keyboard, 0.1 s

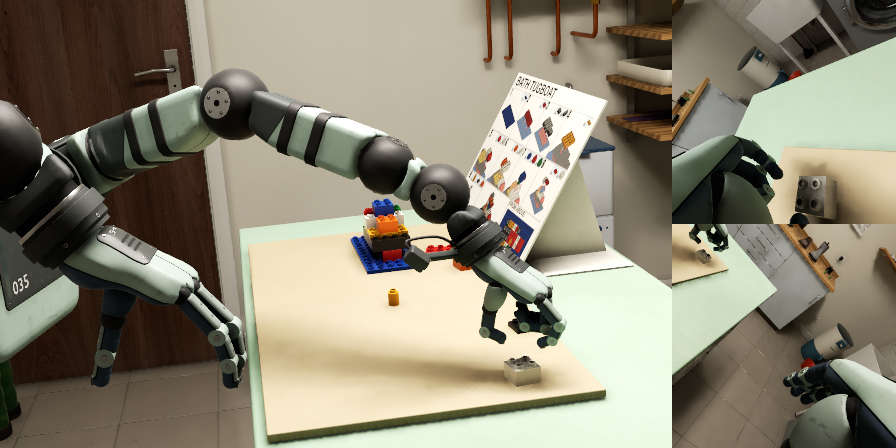R -149 277 633, 0 100 0, 100 0 -1, 81, tips 13 -10 103, 18 89 104, 3 89 105, -11 90 102. L 179 440 993, 0 100 0, -88 0 47, 23, tips 13 -15 90, 14 -63 91, 5 -37 62, -8 -34 56. Base. Camera 490, -2 27 96, 100 8 0

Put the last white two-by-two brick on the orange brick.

L> a1 f4 s3
